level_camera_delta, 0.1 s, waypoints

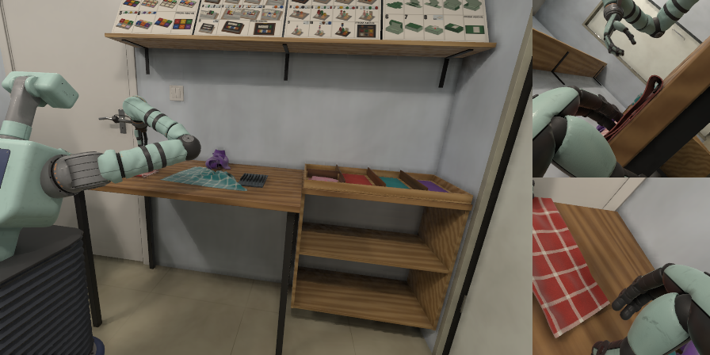R -534 207 1140, -1 100 4, -20 -4 98, 34, tips 13 16 105, 17 63 105, 4 63 105. L -840 372 1272, 70 71 -11, -70 71 10, 63, tips 13 -2 105, 18 -77 105, 3 -78 106. Base. Camera 1158, 2 27 96, 100 -6 0

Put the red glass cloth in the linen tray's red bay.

R500501500500500500499t500500500i500500500m500501500 L495500501501500500498t500500500i499503500m500502499 B500500500
